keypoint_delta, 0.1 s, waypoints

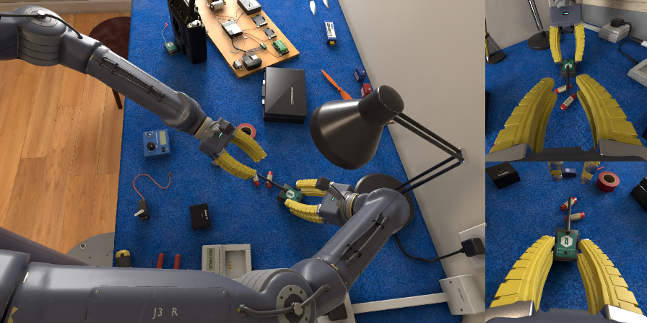R 180 782 303, -63 67 39, 52 -1 85, 42. L 70 734 368, 82 40 -42, -46 0 -89, 37. Camera 811, 4 89 46, 100 -5 0

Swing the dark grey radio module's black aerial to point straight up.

R500499500505500507495500491 L499500500502500505498500497
